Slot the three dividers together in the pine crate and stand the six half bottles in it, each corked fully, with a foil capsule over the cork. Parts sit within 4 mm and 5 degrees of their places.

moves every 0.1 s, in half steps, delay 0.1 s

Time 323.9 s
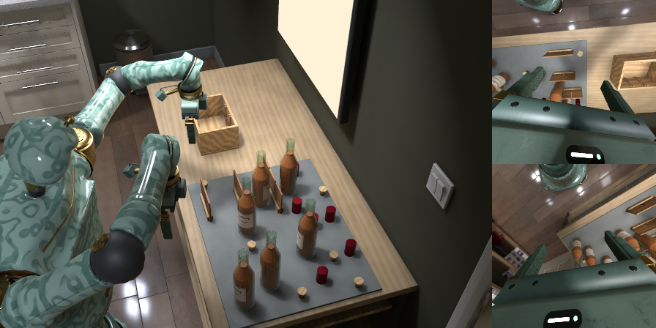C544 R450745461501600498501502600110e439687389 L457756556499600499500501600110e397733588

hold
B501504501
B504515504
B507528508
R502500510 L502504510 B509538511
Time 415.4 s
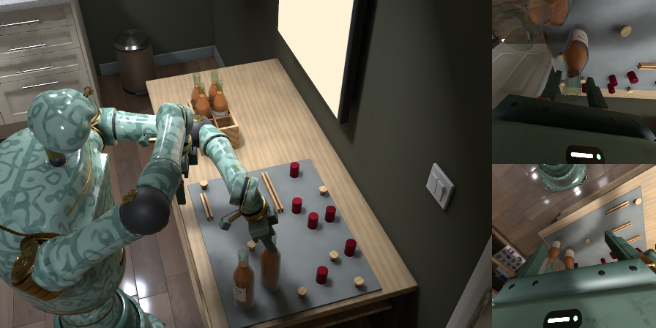C544 R455745488501600498497502600110e447687416 L513780467533594499495502600046e461737533

L500498500500500498460
L498498500500500500466
hold
L498496500
L498486500
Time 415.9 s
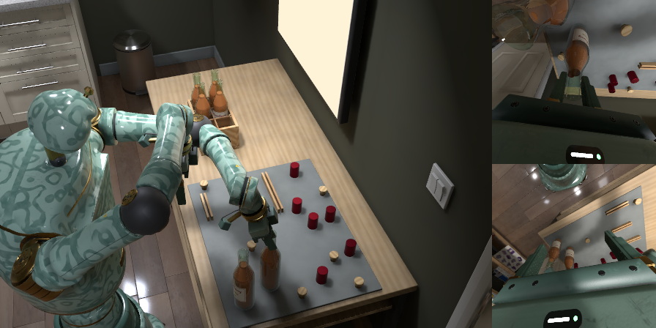C544 R455745488501600498497502600110e447687416 L513780467534594499495503600028e461737533

L499470506
L500452524
L498442547
L501444577500498498500
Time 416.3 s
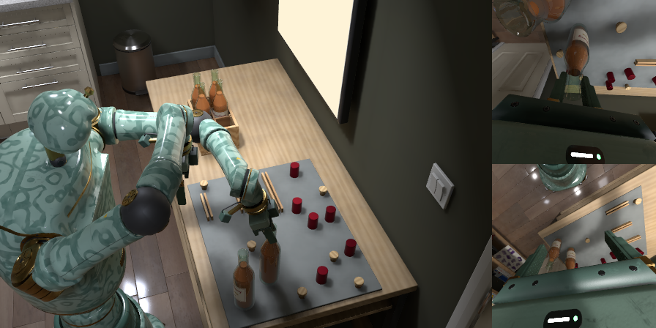C544 R455745488501600498497502600110e447687416 L513774471533594499495502600028e461734535

L501454597
L497460608500496498500e487490590
L488462608500494500500
L484462608500494500500
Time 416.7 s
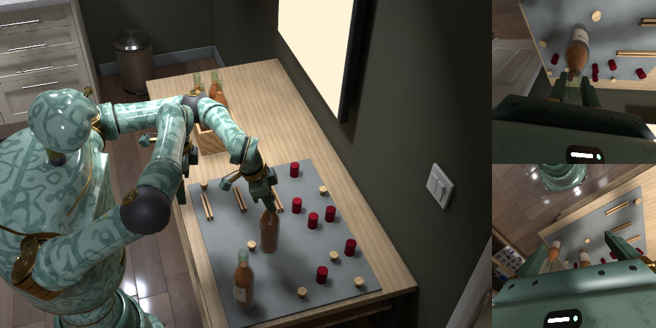C544 R456745488501600498497502600110e447687416 L513765492533594500493502600028e459730551

L484462608500494498500
L483466609500494498500
L476470608500494498500
L474472608500492498500
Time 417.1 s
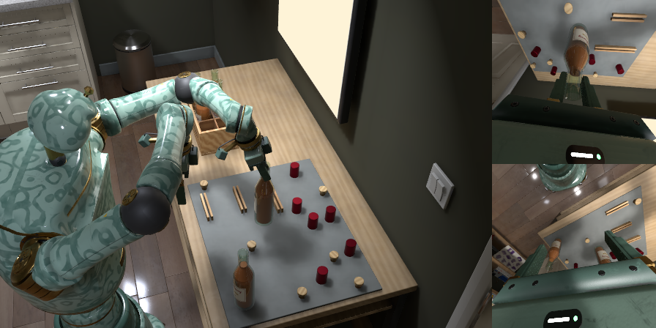C544 R455745488501600498497502600110e447687416 L510759515533594501489502599028e452727570

L474474608500494500500
L473476612502494500500
L473476612502494498500
L470476609500494498500e436508564
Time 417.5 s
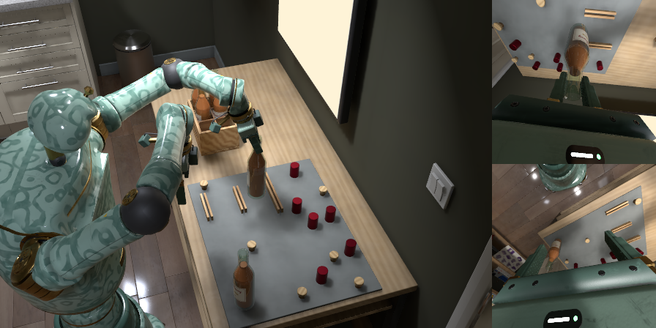C544 R455745488501600498497502600110e447687416 L505755538533594504484502599028e441726587

L468476607500494500500e435510558
L466478607500492500500
L466476609500492498500
L466476609500494498500
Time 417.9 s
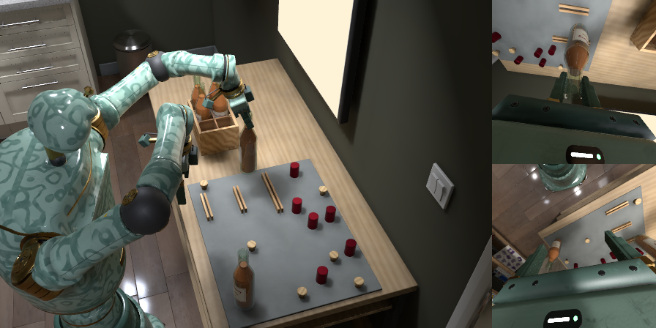C544 R455745488501600498497502600110e447687416 L498751562532595505480502598028e427727600

L467476611502494498500
L464478608502494500500
L462478608500494500500
L464480606500494498500
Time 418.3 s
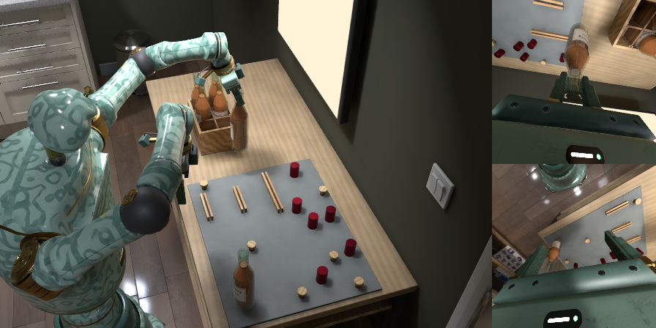C544 R455745489501600498497502600110e447687416 L491747585532595506476502597028e413728607

L464484608500494498500
L464486608500494500500
L463488604502494500500
L464496596
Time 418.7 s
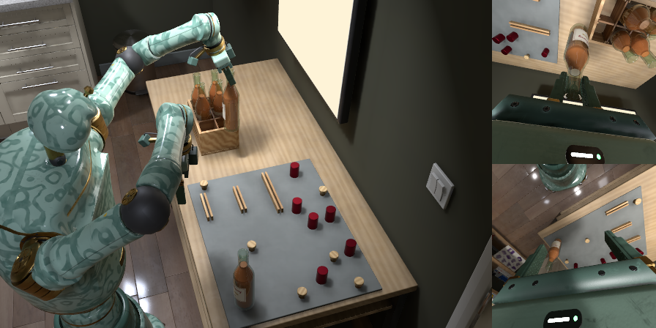C544 R455745489501600498497502600110e447687416 L484745609532594507472503596028e402729611

L466504583500496500500
L474516561
L485522539
L493524517
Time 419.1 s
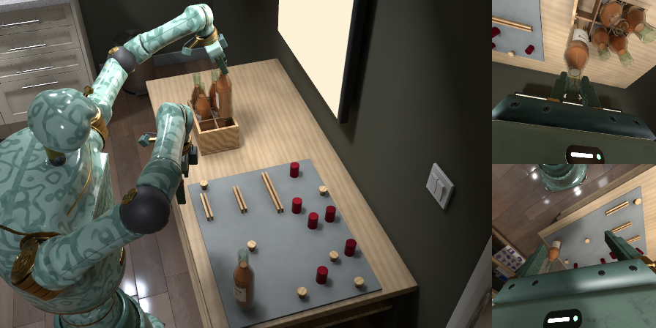C544 R455745489501600498497502600110e447687416 L478748625533594508470502595028e395730613

L498518500
L497510496500500500500
hold
hold
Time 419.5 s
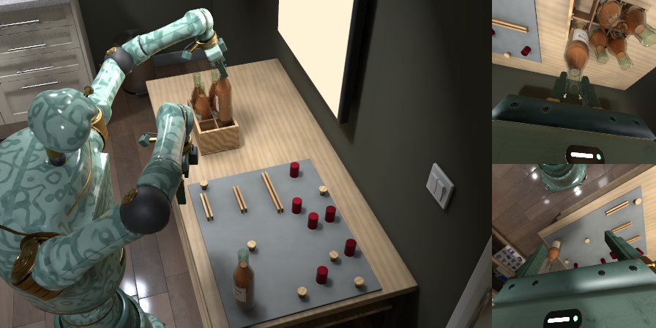C544 R455745489501600498497502600110e447687416 L478752627533594508470502595028e393731613

hold
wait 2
L499494496
L499494494
hold
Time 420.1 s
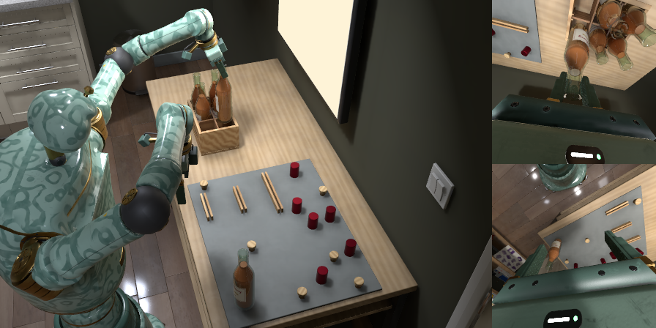C544 R455745489501600498497502600110e447687416 L478752626532594508470502595028e393731613

hold
hold
L498498498
L498502498
L498506498
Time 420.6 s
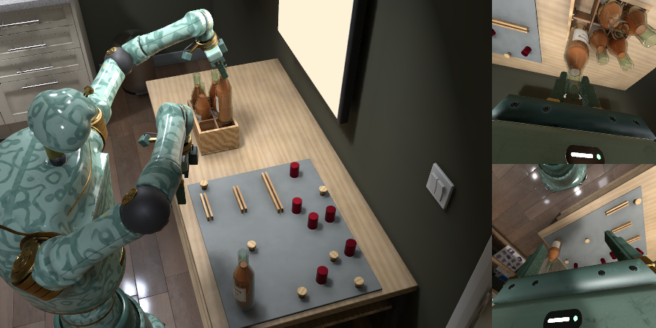C544 R455745489501600498497502600110e447687416 L478753626533594508470502595028e393731613

L498510498
L498512498
L496516499
L495526497
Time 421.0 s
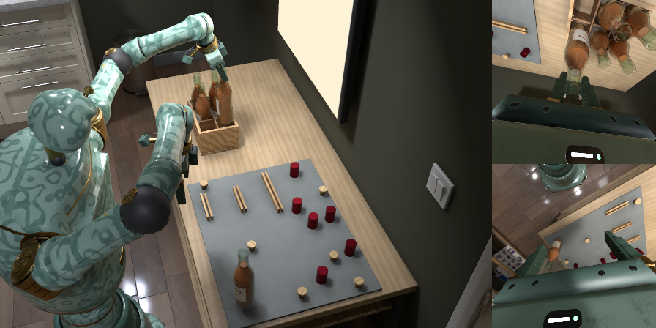C544 R455745489501600498497502600110e447687416 L478756626533594508470502595028e391732614

L496538499
L496544499
L496548499
L495550497
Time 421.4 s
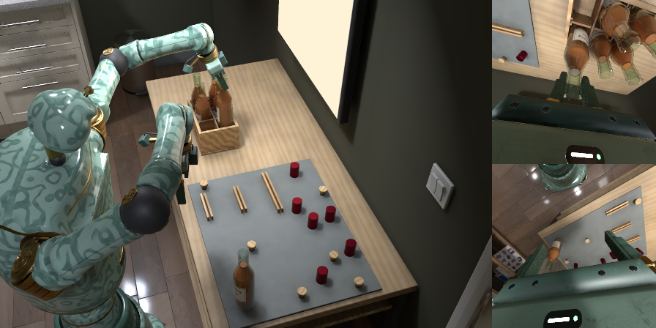C544 R455745489501600498497502600110e447687416 L478766626533594508470502595028e388733614

L495548495
L495542497
L496534499
L498520498
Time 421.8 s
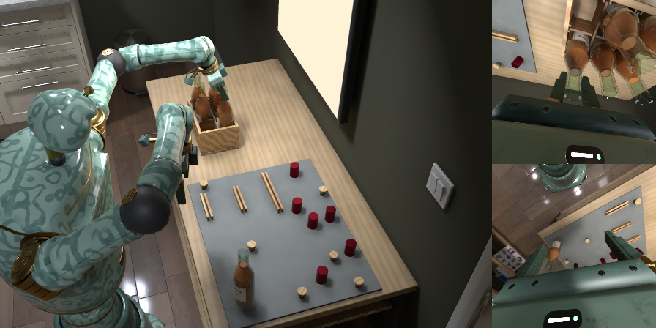C544 R455745489501600498497502600110e447687416 L478777626533594508470502595028e386733614

L498510498
L498502498
hold
L498496498
hold
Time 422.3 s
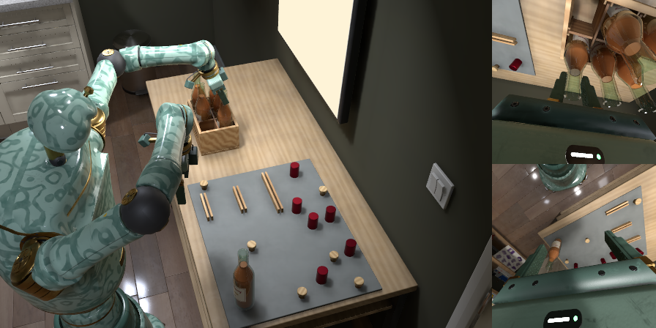C544 R455745488501600498497502600110e447687416 L477780626533594508470502595028e386734614

L498500498500500500518
hold
hold
hold
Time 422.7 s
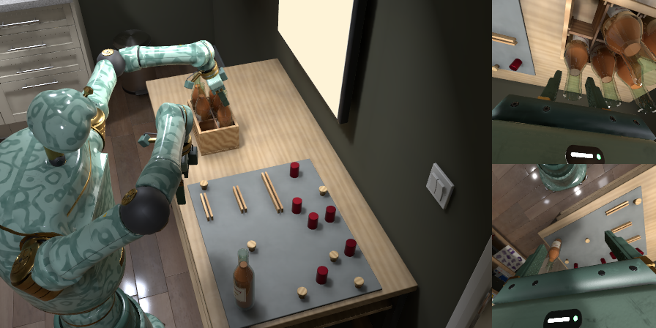C544 R455745488501600498497502600110e447687416 L477780626533594508470502595046e386734614

L500496500
L500482500
L502466498
L503442491500502500500
L505420481500506500500
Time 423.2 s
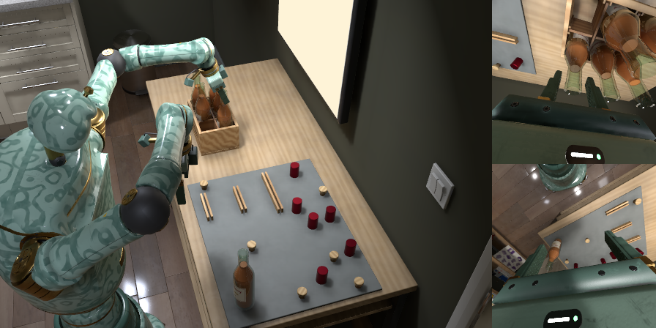C544 R455745488501600498497502600110e447687416 L477777626533594508470502595046e386733614

L512412461500510500500
L518414440500516502500
L527430420500522502500
L532446405500526500500
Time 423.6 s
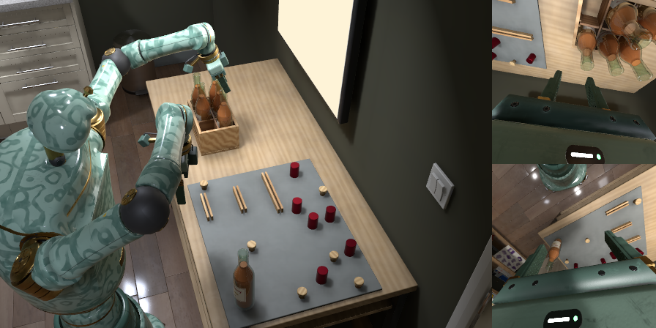C544 R455745488501600498497502600110e447687416 L480759618533594506477502597046e392732614

L533462397500530500500e551490491
L534470393500530500500e553484489
L534478393500530500500e556488484
L534486393500530500500
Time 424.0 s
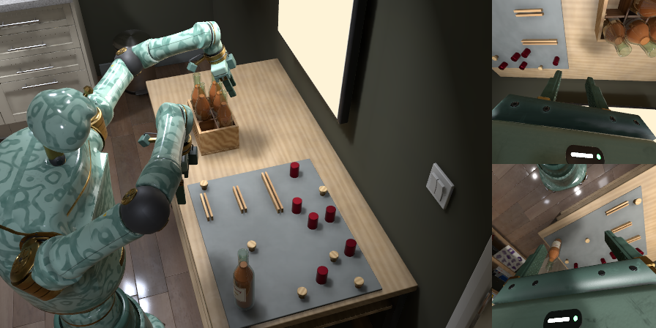C544 R455745488501600498497502600110e447687416 L487750597534594499497502600046e403730611

L532490393498530500500
L530492393498530500500
L528496392500532500500
L529500389500530500500
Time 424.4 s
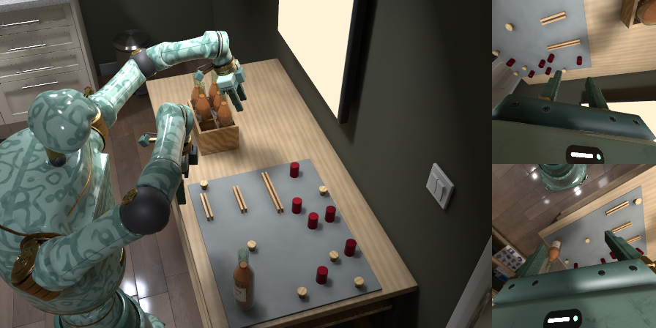C544 R455745488501600498497502600110e447687416 L493748574532594492520502598046e416729607

L527502390498530500500
L524502392498530498500
L522502395500530498500
L522504393500530500500
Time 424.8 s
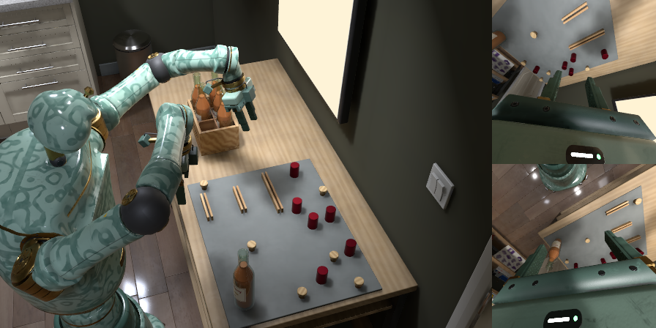C544 R455745488501600498497502600110e447687416 L499748550529594484541502591046e429728598

L519506389500530500500
L516506385500530498500
L513506388498530498500
L507506389498530500500
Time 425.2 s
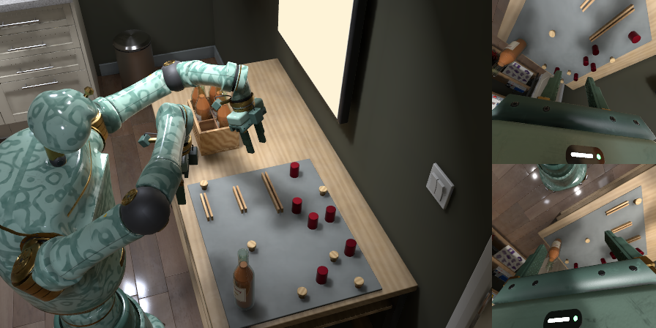C544 R455745488501600498497502600110e447687416 L503749526525594479561502579046e442728586

L503508390500530500500
L502508386500530498500
L500508384500530498500
L496508387498528498500
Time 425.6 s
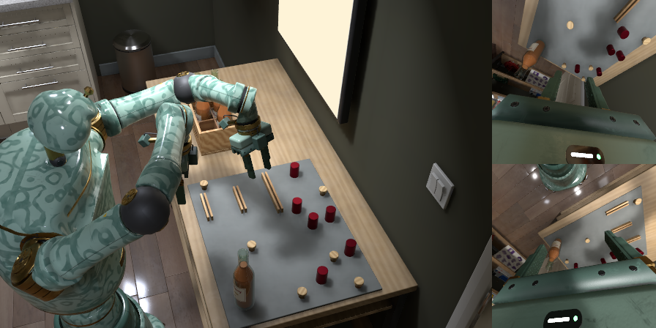C544 R455745488501600498497502600110e447687416 L504751502519595474577502564046e452728571

L492508388498528498500e530514416
L489508388500530498500
L483514389500528498500
L475518391500524498500
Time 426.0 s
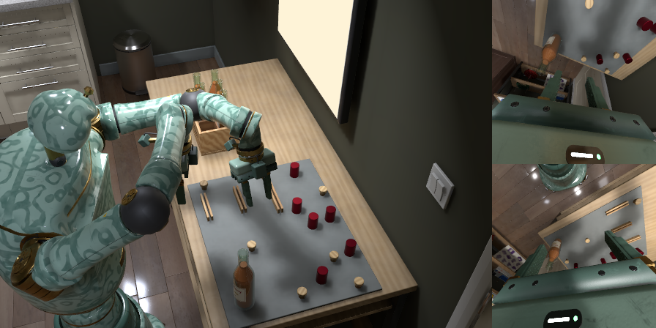C544 R455745488501600498497502600110e447687416 L502753478513594470589502545046e459730552

L468522400498518500500
L464526411498512500500
L468528433500508498500
L476530455500504498500
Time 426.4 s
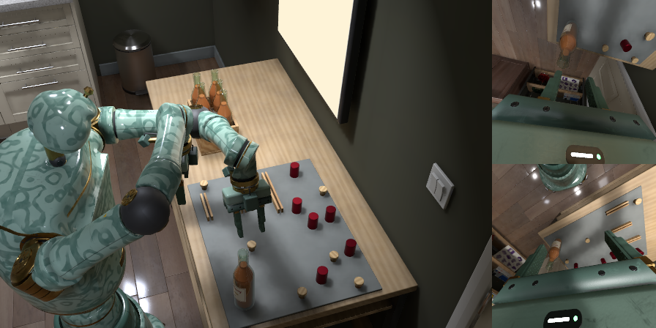C544 R455745488501600498497502600110e447687416 L496758456508594468595503532046e461732536

L486528480
L493526495
L498514500
hold
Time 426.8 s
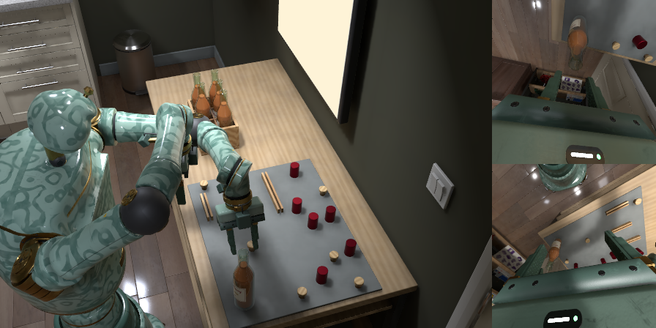C544 R455745488501600498497502600110e447687416 L493765450508594468595502530046e461736532

hold
hold
L500500502
L501500504
L501500504
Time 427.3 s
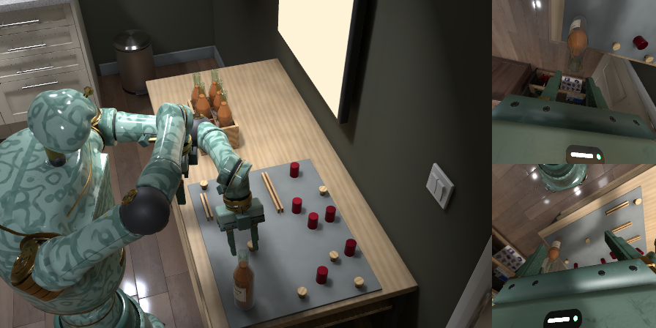C544 R455745488501600498497502600110e447687416 L493765450508594468595502530046e461736532

hold
hold
L496512503
L493526505
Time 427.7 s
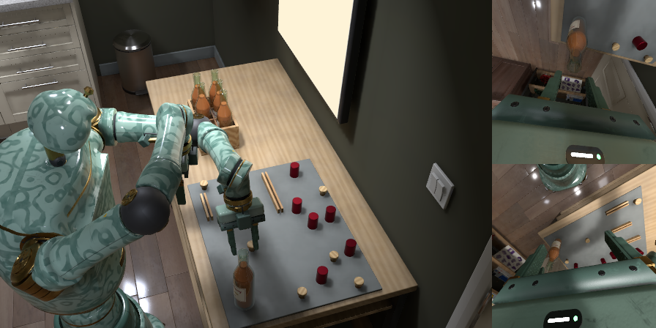C544 R455745488501600498497502600110e447687416 L493766450508594468595502530046e461737533

L493540505
L494546501
L496544501
L498538500
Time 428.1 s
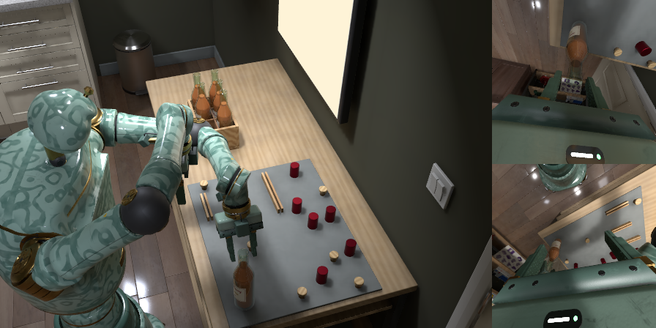C544 R455745488501600498497502600110e447687416 L492775451508594468595502530046e460742535

L500528500
L500520500
hold
hold
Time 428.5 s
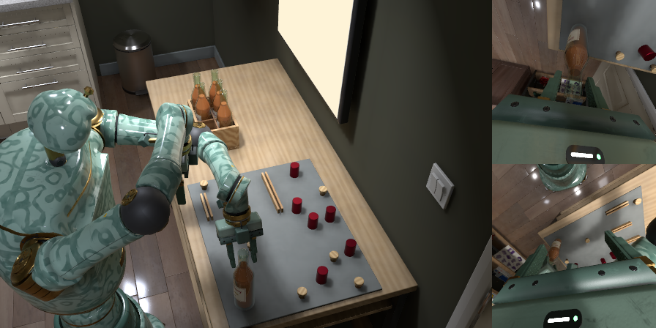C544 R455745488501600498497502600110e447687416 L492780451508594468595502530046e460746535

hold
L498498500498500500460
L498500498498500500460
L498500498500500500472
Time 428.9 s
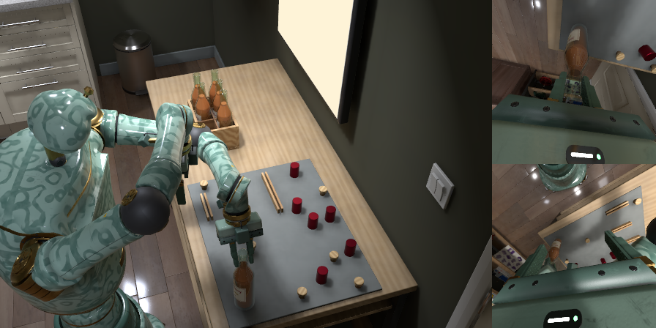C544 R455745488501600498497502600110e447687416 L492780451508594467595502530027e460747536

hold
L500494500
L500482500
L506468509500498500500
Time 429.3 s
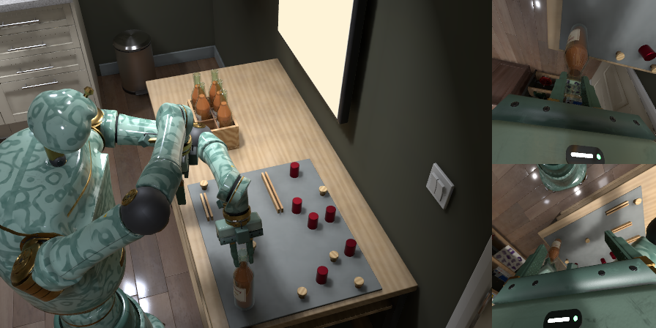C544 R455745488501600498497502600110e447687416 L492780451508594468595502530027e460746535

L517458526
L529452550500494498500e501484528
L535454571500490498500e498486547
L534460588498484498500e495484566
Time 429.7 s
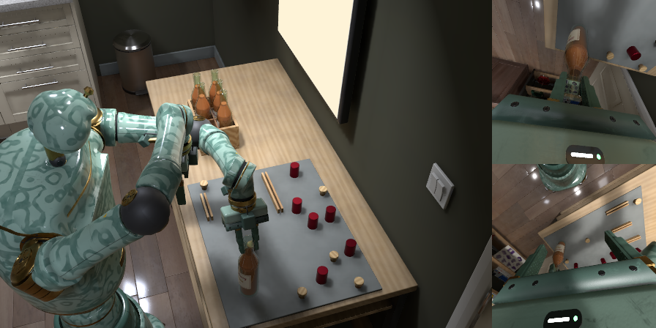C544 R455745488501600498497502600110e447687416 L496772459509594468594502533027e460743538

L527466599498478498500e491482579
L520468604500474500500
L512470605500470500500
L504472605500468498500
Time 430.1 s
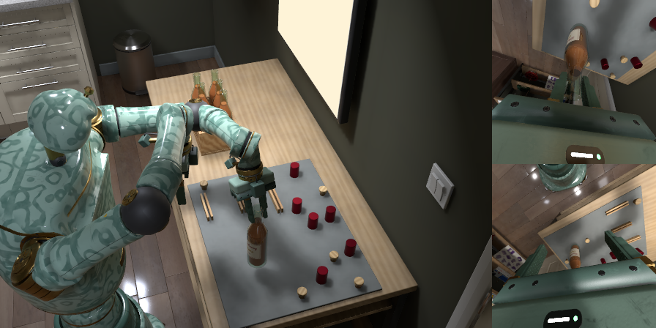C544 R455745488501600498497502600110e447687416 L502766480514594470587503549027e459739554

L496476606500468498500
L488476608500468500500
L484474608500470500500
L478474607500470500500
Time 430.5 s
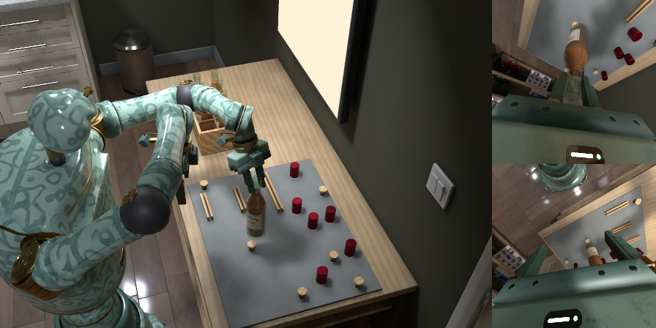C544 R455745488501600498497502600110e447687416 L502761502521594474573503568027e452735572

L472474604500468498500
L465474604500468498500
L461476604500468500500
L461478602500468500500
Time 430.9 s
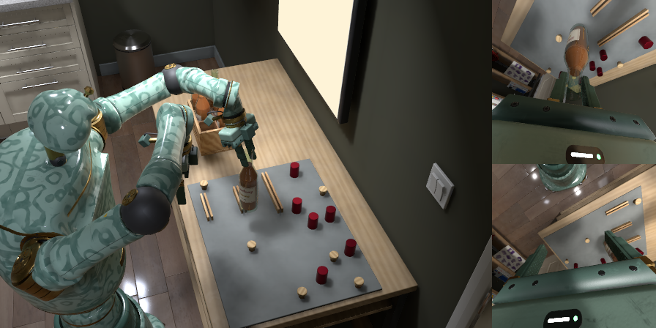C544 R455745488501600498497502600110e447687416 L496757525526594479556502583027e440732589

L463478602500468498500
L461478602500468498500
L457478605500468500500
L454478606500468500500
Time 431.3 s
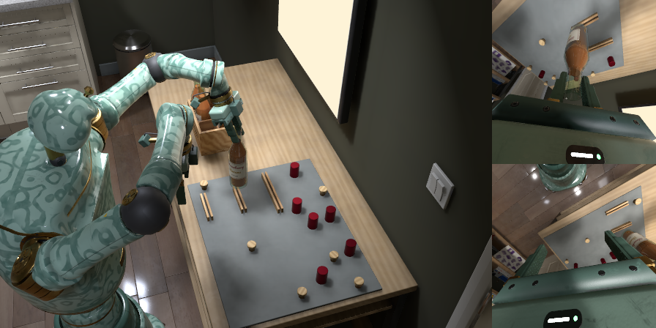C544 R455745488501600498497502600110e447687416 L489753547531594486535503594027e425729602

L455478601500468498500
L455478601500468498500
L453480600500468500500
L453482600502468500500
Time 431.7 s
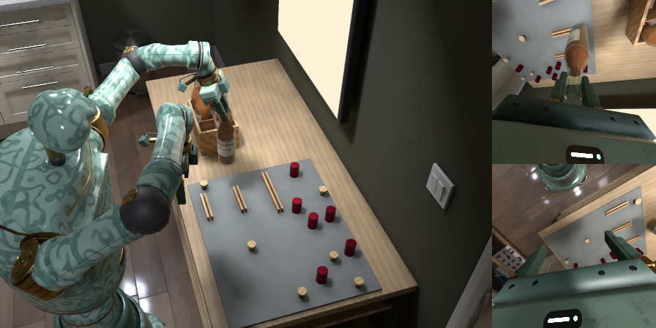C544 R455745488501600498497502600110e447687416 L479750569533594493513503599027e407729610

L453482602502468498500
L455484601500468498500
L457486603500468500500
L457486603502470500500
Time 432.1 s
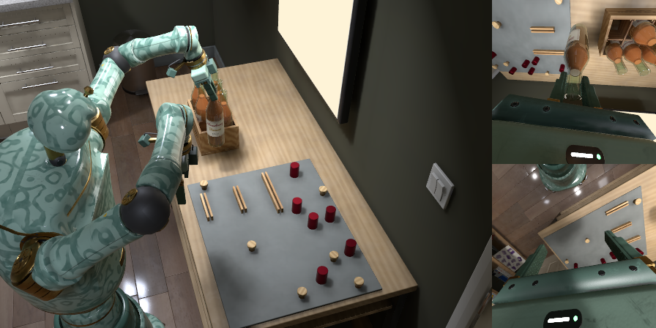C544 R455745489501600498497502600110e447687416 L470747591533594501489503599027e392730613

L459486603502474500500
L464490598500480498500
L475496588500486498500
L484506570500490500500
